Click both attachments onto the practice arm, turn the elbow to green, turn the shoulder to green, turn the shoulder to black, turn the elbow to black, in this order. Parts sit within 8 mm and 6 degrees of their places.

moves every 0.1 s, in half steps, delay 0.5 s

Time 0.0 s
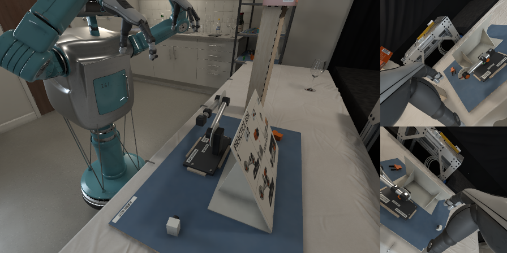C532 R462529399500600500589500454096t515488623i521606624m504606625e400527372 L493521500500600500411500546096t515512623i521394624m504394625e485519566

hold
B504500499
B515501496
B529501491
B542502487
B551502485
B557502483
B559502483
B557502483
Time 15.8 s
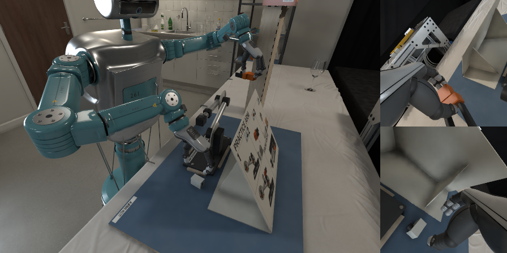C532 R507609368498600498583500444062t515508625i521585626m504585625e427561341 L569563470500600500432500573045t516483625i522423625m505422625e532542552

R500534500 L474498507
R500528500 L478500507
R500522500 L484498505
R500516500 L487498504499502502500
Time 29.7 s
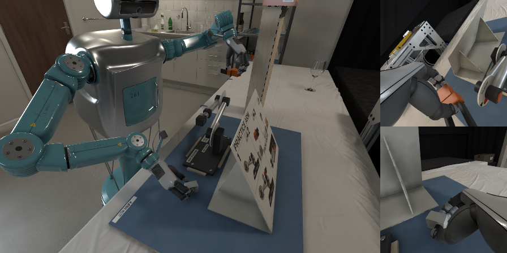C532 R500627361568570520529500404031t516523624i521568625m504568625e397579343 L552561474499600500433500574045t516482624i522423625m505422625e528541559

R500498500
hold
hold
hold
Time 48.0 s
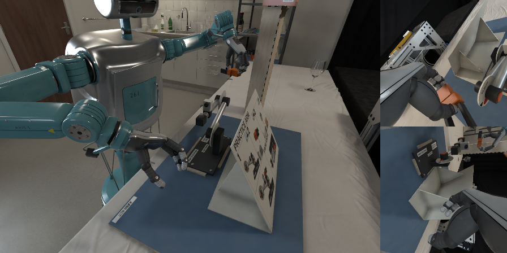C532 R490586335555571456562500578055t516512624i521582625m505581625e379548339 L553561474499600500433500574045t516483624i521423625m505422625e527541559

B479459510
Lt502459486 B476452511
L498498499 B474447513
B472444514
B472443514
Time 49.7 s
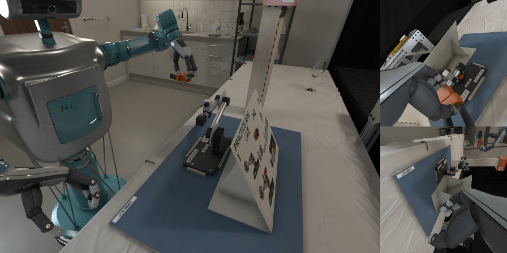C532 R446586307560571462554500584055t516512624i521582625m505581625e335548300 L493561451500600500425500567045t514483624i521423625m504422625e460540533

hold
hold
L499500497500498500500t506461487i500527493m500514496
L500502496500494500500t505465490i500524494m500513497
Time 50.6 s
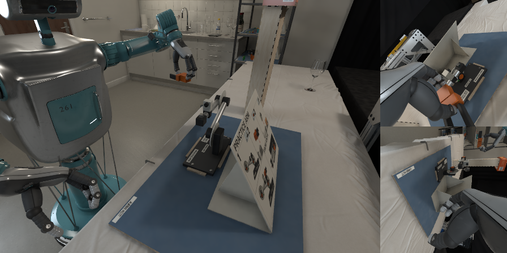C532 R446586307559571462554500584055t516512624i521582625m505581625e336548300 L494561452500600500425500566045t514483624i521423625m504422625e460540533

L502504474500474500500t502474494m500508498
L504504475501472498500i500517496
L504506475501472498500i500517497
L504506475500472500500t502475495
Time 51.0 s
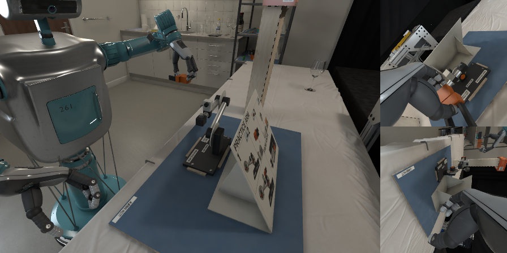C532 R446586307559571462554500584055t516512624i521582625m505581625e336548300 L494561449500600500419500559046t516483624i521423625m504423625e463540531

L504506475500472500500i499516497
L504504475500472500500
L504504475500474500500
L506504476500474500500
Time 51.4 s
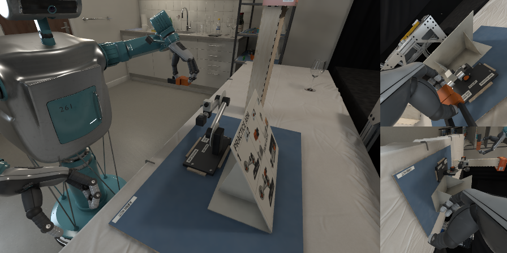C532 R446586307559571462554500584055t516512624i521582625m505581625e336548300 L495562444500600500410500543046t516484624i521423625m504423625e468538524

L506506476500472500500e516484456
L506506476500472500500e512478455
L506506476501474498500e509472457
L505506478501474498500e506470463
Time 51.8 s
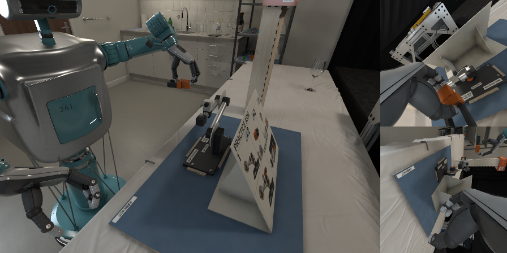C532 R446586307559571462554500584055t516512624i521582625m505581625e336548300 L495564439500600500403500523046t516484624i521423625m504423625e473536515

L506506480500472500500e503468463
L507506481500472500500e503470463
L507506481500472500500e499470463
L507508481500472500500e500474462
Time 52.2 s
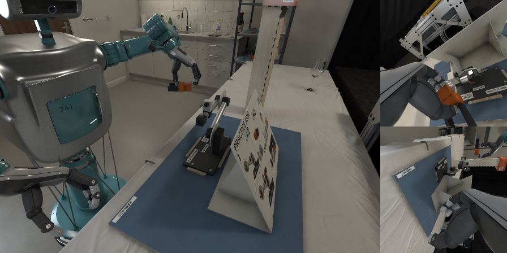C532 R446586307559571462554500584055t516512624i521582625m505581625e336548300 L497565433500600500400500503046t516484624i521423625m504423625e476533506

L507506481500474500500t501475495i500516497e497472462
L507506481500474500500e496474460
L506506480500472500500e493470461
L506506480499472502500e493474458
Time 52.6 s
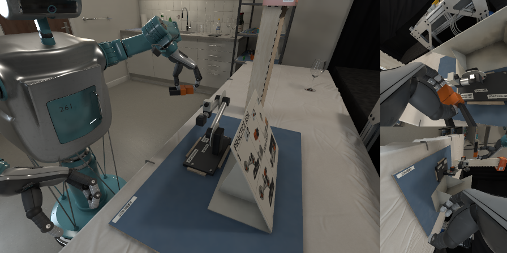C532 R446586307559571462554500584055t516512624i521582625m505581625e336548300 L498566429500600500401500483046t516484624i521423625m504423625e477527497

L504504479497472501500e491474457
L506506480500472500500e491478457
L505504482500472500500e487474455
L504506484499472502500e488480458
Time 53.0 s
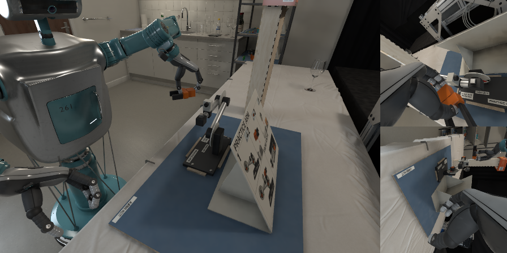C532 R446586307559571462554500584055t516512624i521582625m505581625e336548300 L500568425500600500407500464046t515484624i521423625m504423625e477521489

L505506482499474502500e488484458
L507506481500474500500e487486455
L508506484500472500500e485486454
L510508485500472500500e491498457
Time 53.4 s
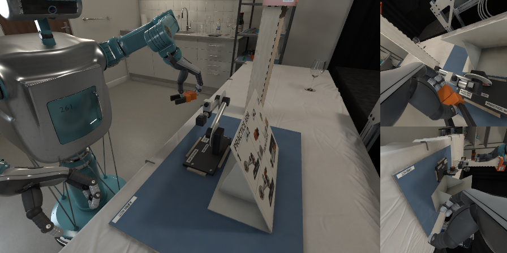C532 R446586307559571462554500584055t516512624i521582625m505581625e336548300 L501569421499600500417499445046t515484625i521423625m504423625e475516480

L513510484498472499500e497510462
L515512485499472502500e500518462
L516512486499474502500
L516512486500476500500
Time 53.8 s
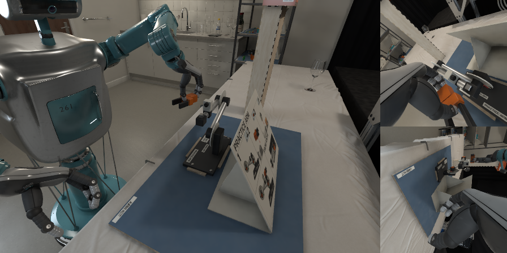C532 R446586307559571462554500584055t516512624i521582625m505581625e336548300 L502570417498600499429498429046t515484625i521423625m504423625e472512470

L517514489500478500500
L519518494500486500500
L521522499
L516520499
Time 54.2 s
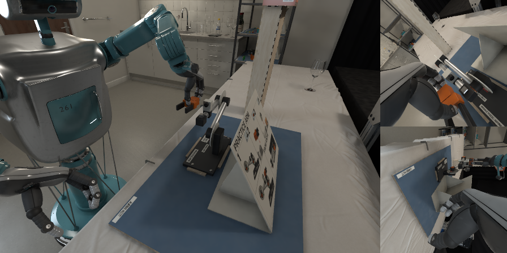C532 R446586307559571462554500584055t516512624i521582625m505581625e336548300 L505572414498600498446498416046t515484625i521423625m504423625e471513462

L512514499
L507508499
hold
hold
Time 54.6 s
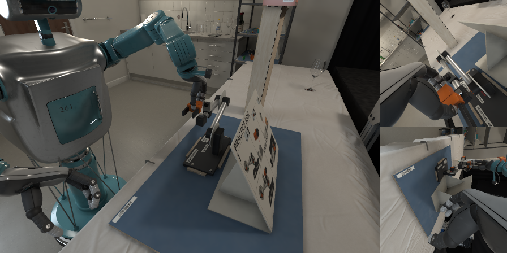C532 R446586307559571462554500584055t516512624i521582625m505581625e336548300 L508575411498600498459497409046t515484625i521423625m504423625e471518455

hold
hold
L502500501
L504502500
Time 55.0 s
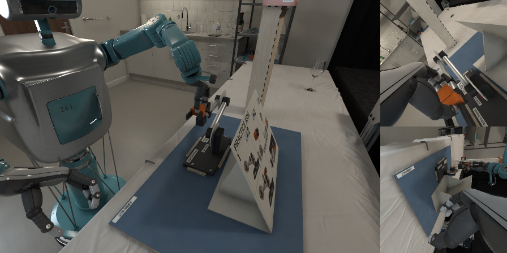C532 R446586307559571462554500584055t516512624i521582625m505581625e336548300 L511579411498600498459497409046t515484625i521423625m504423625e472520454

L504502500
L504502497
L505502498501500498500
hold
L503502499
hold
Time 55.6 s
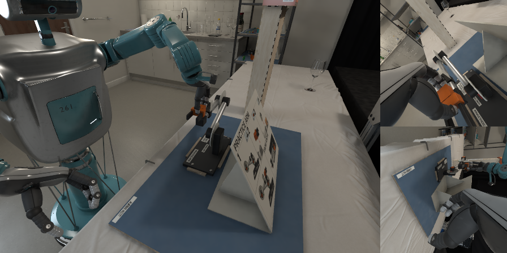C532 R446586307559571462554500584055t516512624i521582625m505581625e336548300 L512579411498600498459497409046t515484625i521423625m504423625e472520454

hold
hold
hold
L498502499
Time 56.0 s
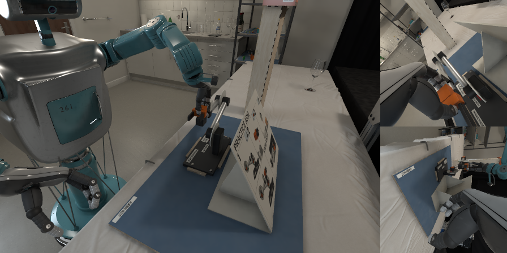C532 R446586307559571462554500584055t516512624i521582625m505581625e336548300 L513580411499600498459498409046t515484625i521423625m504423625e472521454

hold
L498504499
L500504500
L500506500
L500506500
L500506500
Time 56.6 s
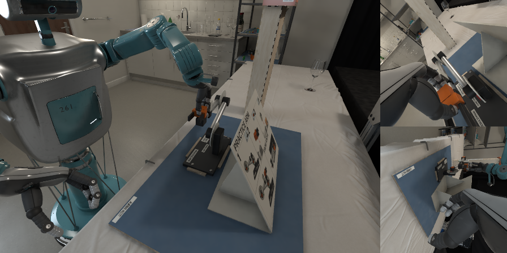C532 R446586307559571462554500584055t516512624i521582625m505581625e336548300 L513580411499600498459498409046t515484625i521423625m504423625e472521453

L502504501
L502504501
hold
hold
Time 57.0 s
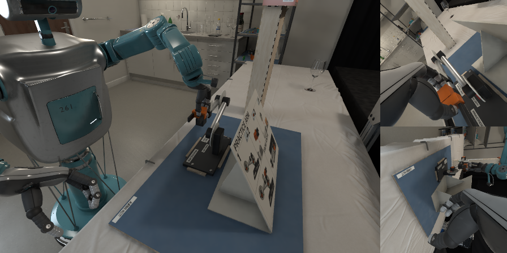C532 R446586307559571462554500584055t516512624i521582625m505581625e336548300 L512581411499600498459498409046t515484625i521423625m504423625e472522453

hold
L500504500
hold
L500504500
L501504503
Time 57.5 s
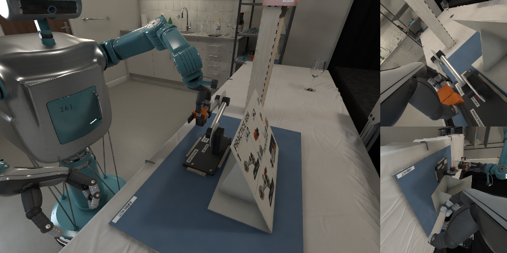C532 R446586307559571462554500584055t516512624i521582625m505581625e336548300 L513582411499600499459498409046t515484625i521423625m504423625e472522453

L502506501
L502506501
L502508501
L502510501t501475494m500507499
L502510501
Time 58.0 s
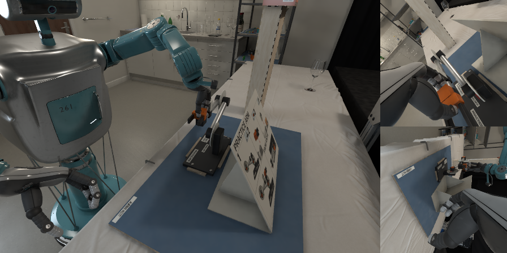C532 R446586307559571462554500584055t516512624i521582625m505581625e336548300 L512582411499600499459499409046t515484625i521423625m504423625e472523453

L502512501
hold
L502512501
hold
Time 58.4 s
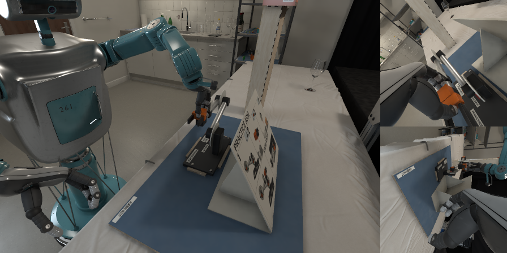C532 R446586307559571462554500584055t516512624i521582625m505581625e336548300 L512583411499600499459499409046t515484625i521423625m504423625e472523453

hold
hold
hold
hold
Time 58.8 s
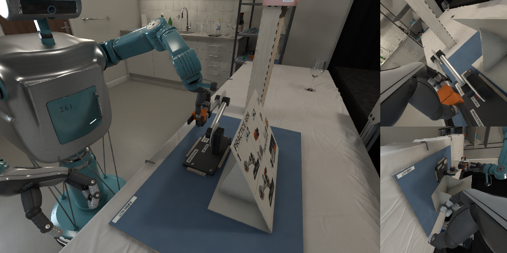C532 R446586307559571462554500584055t516512624i521582625m505581625e336548300 L512583411500600500460500409046t515484624i521423625m504423625e472523453

L502510501
L502508501
hold
L502506501
L502504501
L502502501
L501500503
L501498503
L502496501
L502494501
hold
L501494503
hold
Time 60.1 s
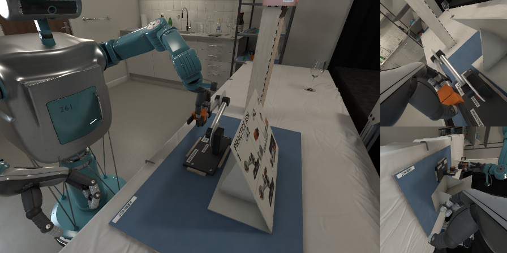C532 R446586307559571462554500584055t516512624i521582625m505581625e336548300 L512583411499600500459499409046t515484624i521423625m504423626e472523453

hold
hold
L502498501t502471493i499519496m501509498
Lt502466491i499522495m501510497
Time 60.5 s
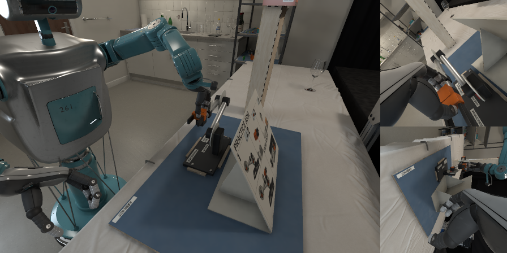C532 R446586307559571462554500584055t516512624i521582625m505581625e336548300 L512583411499600499459499409046t515484624i521423625m504423626e473523453

L502494501t502465490m501511497
L500494500
L500492500
L500494500
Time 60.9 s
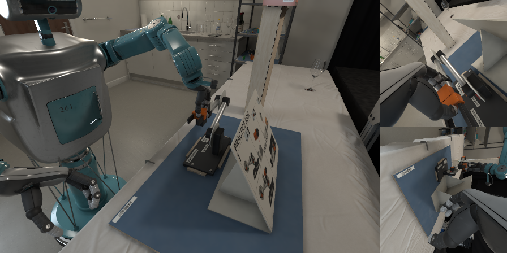C532 R446586307559571462554500584055t516512624i521582625m505581625e336548300 L512582411499600498459498409046t515484624i521423625m504423626e473523454

L500494500
L500496500
hold
hold
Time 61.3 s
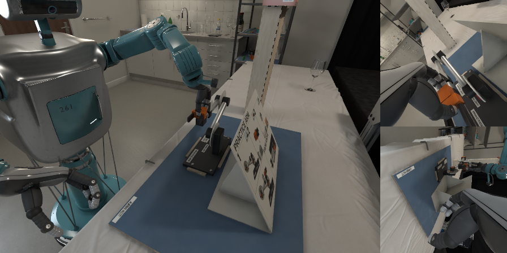C532 R446586307559571462554500584055t516512624i521582625m505581625e336548300 L512581411499600498460498409046t514484624i521424625m504423626e472522454

L500502500
L500504500
L500506500
L500508500t504465490i499522494
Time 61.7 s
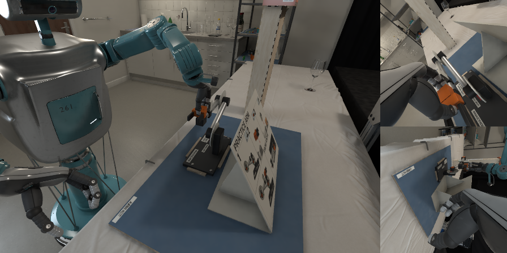C532 R446586307559571462554500584055t516512624i521582625m505581625e336548300 L513580411499600498459498409046t514484624i521424625m504423626e472522454

L500508500e498498499
L500506500
L502506501
L502508501
L502508501
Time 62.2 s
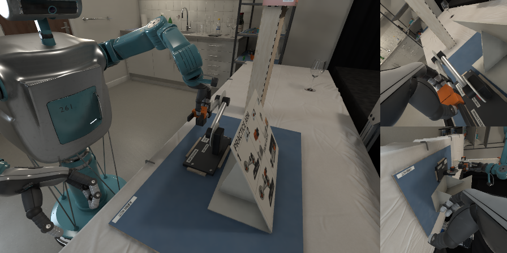C532 R446586307559571462554500584055t516512624i521582625m505581625e336548300 L513581411499600498459498409046t514484624i521424625m504423626e472522454

L502508501
L502508501
L501510503497500501500
L501512503
